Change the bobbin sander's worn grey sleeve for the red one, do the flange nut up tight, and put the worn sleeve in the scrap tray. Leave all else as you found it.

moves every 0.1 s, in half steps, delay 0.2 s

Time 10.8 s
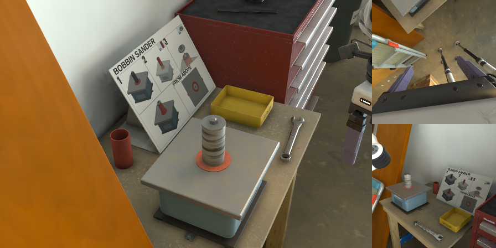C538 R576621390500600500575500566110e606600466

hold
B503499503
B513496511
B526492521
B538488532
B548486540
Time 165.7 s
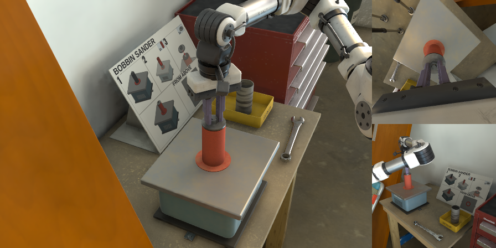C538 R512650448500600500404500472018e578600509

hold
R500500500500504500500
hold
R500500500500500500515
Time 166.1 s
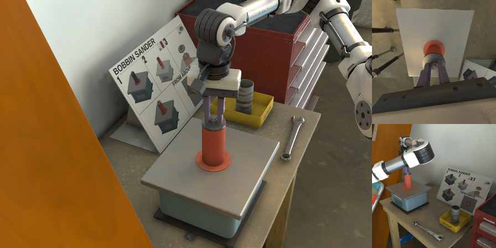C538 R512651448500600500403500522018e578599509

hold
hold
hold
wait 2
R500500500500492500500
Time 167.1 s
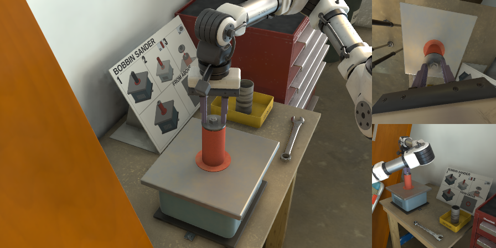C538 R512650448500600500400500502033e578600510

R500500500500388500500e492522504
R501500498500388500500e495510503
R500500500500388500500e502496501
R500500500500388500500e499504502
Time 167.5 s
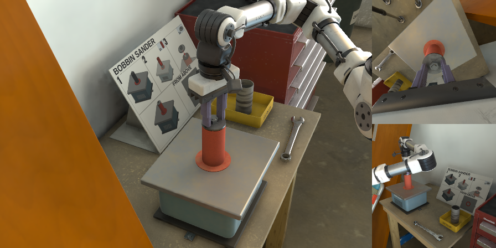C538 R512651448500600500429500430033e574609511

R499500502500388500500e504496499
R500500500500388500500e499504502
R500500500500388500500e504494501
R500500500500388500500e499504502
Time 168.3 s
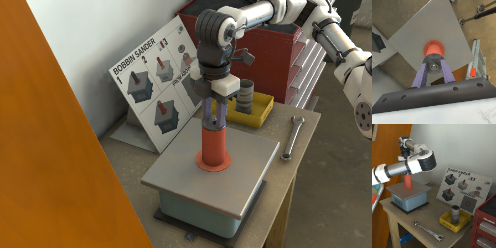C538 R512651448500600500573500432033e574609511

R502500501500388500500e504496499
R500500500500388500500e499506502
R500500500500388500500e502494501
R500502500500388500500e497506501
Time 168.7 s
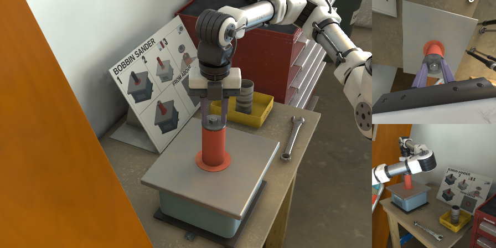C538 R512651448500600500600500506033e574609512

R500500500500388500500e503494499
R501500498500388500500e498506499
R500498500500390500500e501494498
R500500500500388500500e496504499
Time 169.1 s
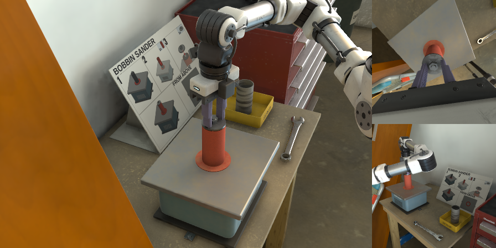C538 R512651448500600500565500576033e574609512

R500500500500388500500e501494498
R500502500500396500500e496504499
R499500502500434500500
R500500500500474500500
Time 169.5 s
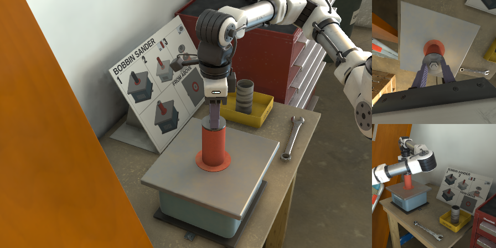C538 R512651448500600500491500600033e574609512

hold
R500500500502500501467
R500500500
R500500500500500500500
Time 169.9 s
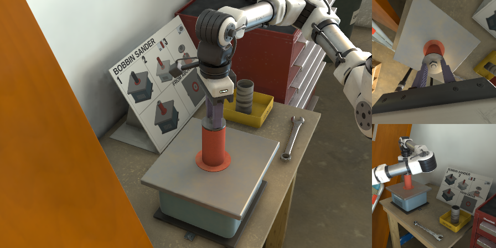C538 R512651448500600500471500596033e574610512

hold
hold
hold
hold
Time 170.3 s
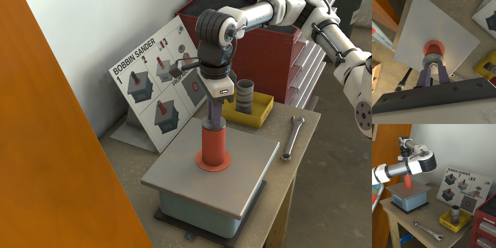C538 R512651448500600500471500596019e574610512

hold
R500500500500544500500
R500500500500588500500
R499500502500610500500e520448490
R499500502500612500500
R499500502500612500500e513466492
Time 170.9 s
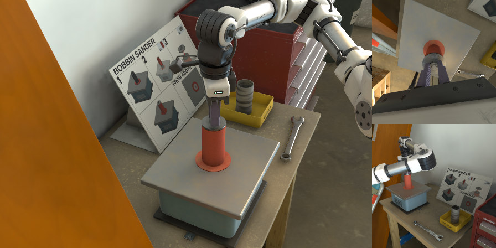C538 R512651448500600500500500600018e575607511

R499498502500612500500e506484494
R499500502500612500500e500504500
R499500502500612500500e503496499
R499500502500612500500e499502502
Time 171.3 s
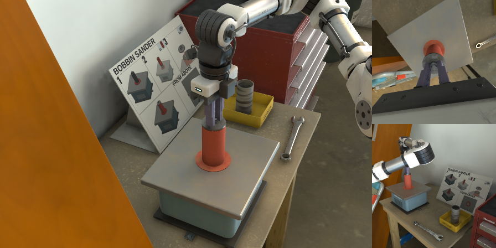C538 R512651448500600500572500570018e578599509

R499500502500612500500e502500501
R499498504500612500500e501506503
R501498503500612500500e504496499
R501500503500612500500e504500501
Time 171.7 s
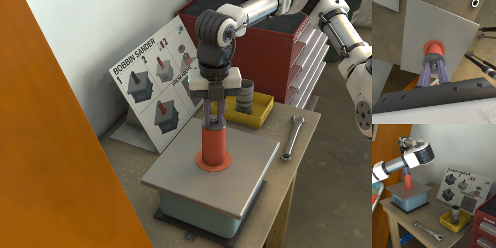C538 R512651448500600500600500497018e578599509

R501500503500612500500e499506502
R501498503500610500500e501502503
R501498503500604500500e496510505
R501498503500568500500e496516505
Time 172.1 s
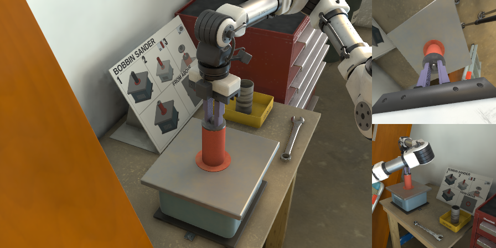C538 R512651448500600500567500426018e578600509

hold
R502498501500504500500
hold
R501498503500506500500
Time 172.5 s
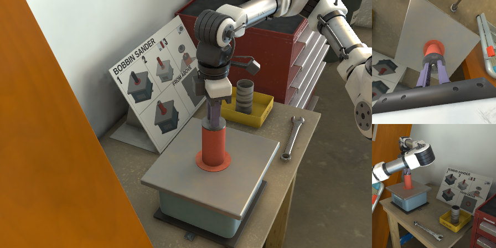C538 R512651448500600500524500403018e577602510

R501498503500532500500
R502498501500558500500e507488498
R502498501500546500500
hold
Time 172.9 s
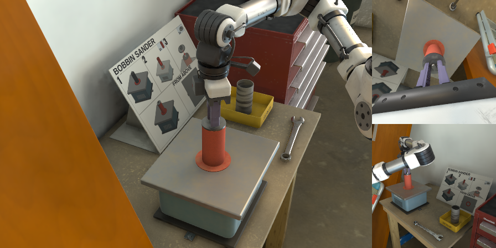C538 R512651448500600500514500401018e578600510

hold
R502498501500500500500
R502498501500506500500
R502498501500534500500e499504502
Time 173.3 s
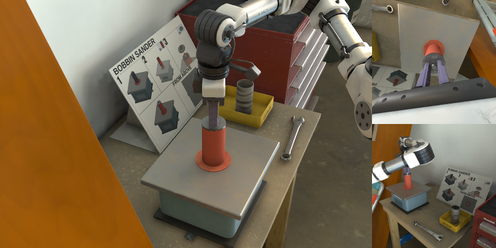C538 R512651448500600500494500400018e578599509

R502498501500558500500e496514505
R502498501500546500500
hold
hold
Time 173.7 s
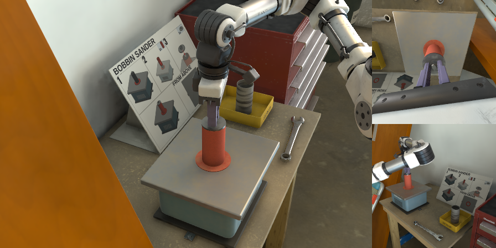C538 R512651448500600500472500404018e578600510

hold
R502498501500514500500
R502498501500526500500
R502498501500522500500
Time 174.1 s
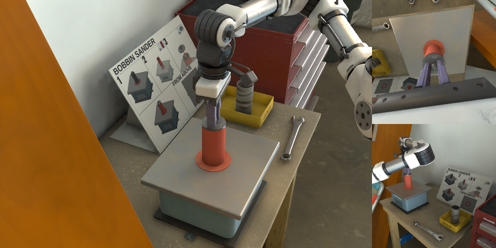C538 R512651448500600500465500406018e577601510

hold
hold
R502498501500504500521
hold
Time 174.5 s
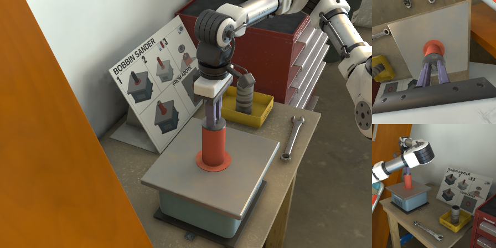C538 R512651448500600500455500411018e578599509

hold
hold
hold
hold
hold
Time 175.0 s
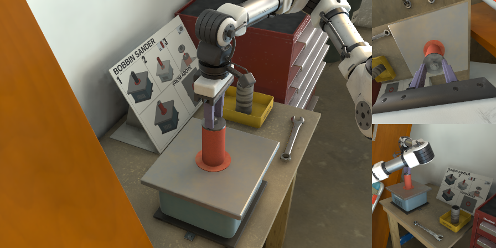C538 R512651448500600500454500411039e578599509

hold
R499480502500498500500
R503460505500494500500
R513454512500484500500
R524464522500474500500
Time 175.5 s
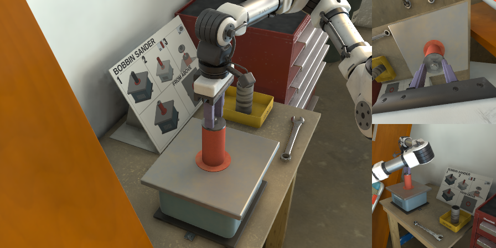C538 R512649448500600500454500411039e579598509

R541482536500466500500e541528522
R554496549500462500500
R561504557500462500500
R565506560501462498500e594522515
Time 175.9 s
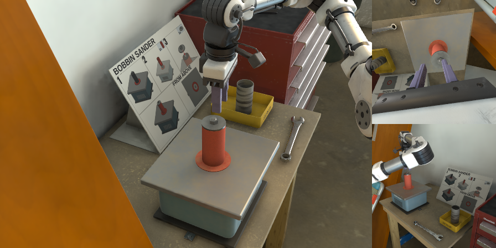C538 R517642452500600500469500405039e584599511

R567510561501462498500e610500504
R569512562501462498500e613498496
R565514559500462500500e610502491
R564518556500462500500e601512486
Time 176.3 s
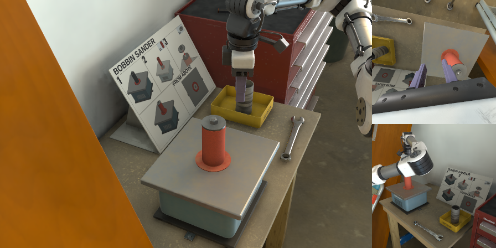C538 R530643465500600500496500400039e603605515

R562524555500462500500e601512480
R561534557500462500500e595524480
R564542556501462498500e595522472
R564550556501462498500e592532468
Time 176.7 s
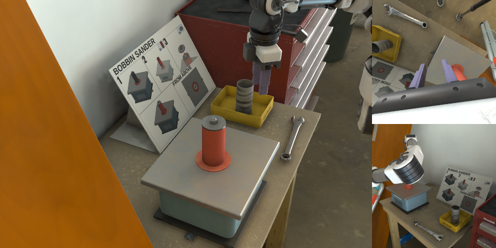C538 R544647477500600500524500403039e625607512

R562554555500462500500e588526461
R558558556502464501500e580534465
R558564554502464501500
R554568553500464500500
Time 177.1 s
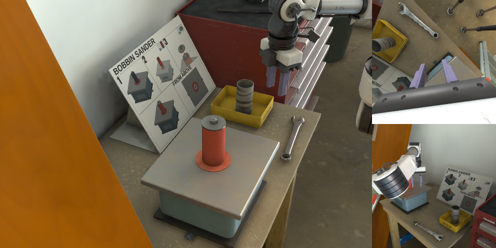C538 R557657489500600499549500413039e645613506

R549574549501462498500
R545580542501462498500
R538586533502462501500
R529590526502464501500
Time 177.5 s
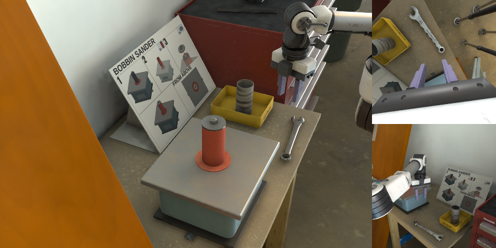C538 R568671500500600500570500429039e658626499

R521594519500466500500
R518596516501470498500
R511598512502476501500
R506596508502482501500
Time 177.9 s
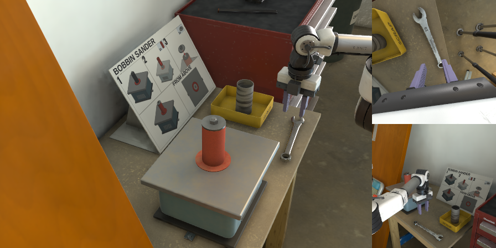C538 R575690506500600499586500449039e664638493

R501580503
R502556501500496500500e499530496
R501530498
hold
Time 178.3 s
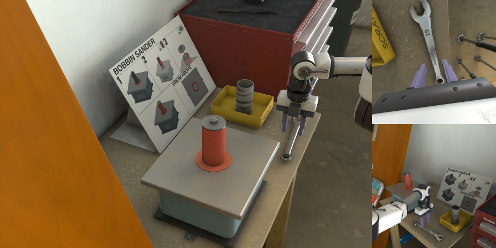C538 R577710507500600500592500461039e665646491

hold
hold
R500502500
R500506500
R500510500
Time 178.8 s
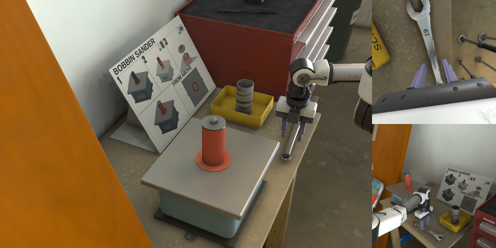C538 R577714507500600500593500462039e665648491

R500514500
R501516498
R501514498
R500512500
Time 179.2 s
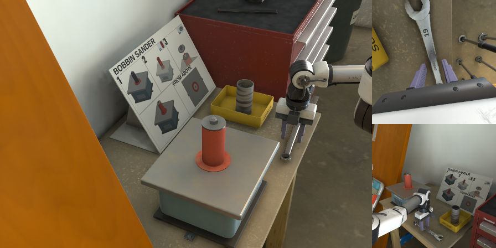C538 R577715507500600500593500462039e665649491

R499508502
hold
hold
hold
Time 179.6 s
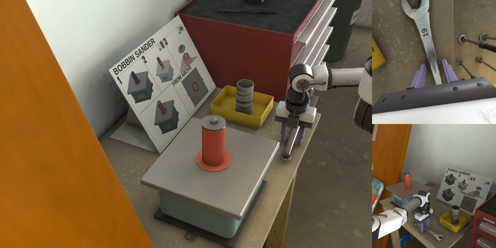C538 R577718507500600500592500462039e665650491

R500500500500500500461
hold
hold
hold
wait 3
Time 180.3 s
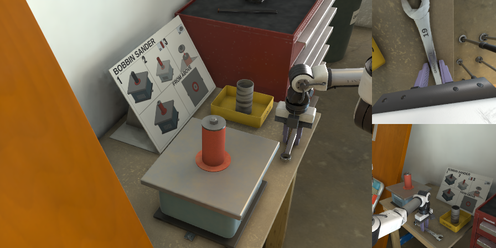C538 R577718507500600500592500462020e665650491

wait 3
R498480499
R498458499
R500428500e501470504
R498408499500502500500
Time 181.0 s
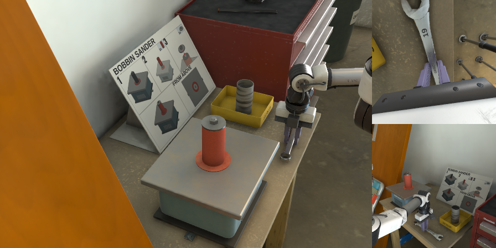C538 R576717507500600500592500462019e665650491

R494400498500504500500
R490402497501504498500
R489404496501506498500
R489406496500506500500e487456515
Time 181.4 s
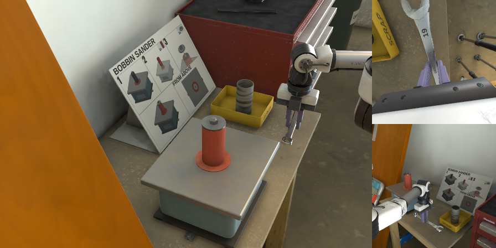C538 R576699507500600500592500461019e665641492

R485406495500508500500
R477408493500510500500
R465412485500510500500
R456418480500510500500e459426525
